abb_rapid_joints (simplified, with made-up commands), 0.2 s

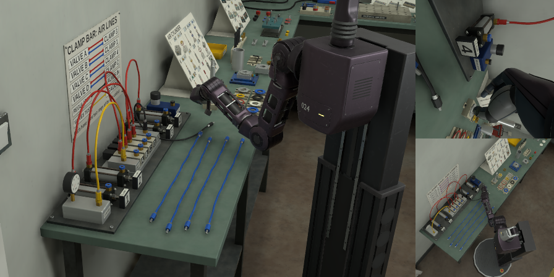R joints -3 12 80 104 -22 -63 -34, 47 -645 94, -67 -37 -65, 48 -88 -1, 11, tips 12 23 104, 13 56 105, 5 37 62, -8 34 56, -18 33 50. Torso joints 769. Base. Camera 1131 990 924, -50 -74 -45, -84 55 3
MoveAbsJ [-2.6,12.3,80.0,103.9,-22.1,-63.0,-34.2], v10, fine, tool0;
g_MoveTo 10.6;
Set_thumb [12.4,22.9,104.2];
Set_index [12.9,55.8,105.5];
Set_middle [5.1,36.5,62.1];
Set_ring [-8.0,33.6,55.5];
Set_little [-17.9,32.6,50.1];
Set_torso [769.1];
Set_base [0.0,0.0,0.0];

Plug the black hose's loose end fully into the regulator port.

MoveAbsJ [-4.2,9.4,79.7,106.8,-18.2,-63.3,-35.9], v100, fine, tool0;
g_MoveTo 10.8;
Set_thumb [12.5,23.5,104.3];
Set_index [12.3,55.2,105.6];
Set_middle [5.1,36.7,61.9];
Set_ring [-8.0,33.6,55.2];
Set_little [-17.6,32.6,49.5];
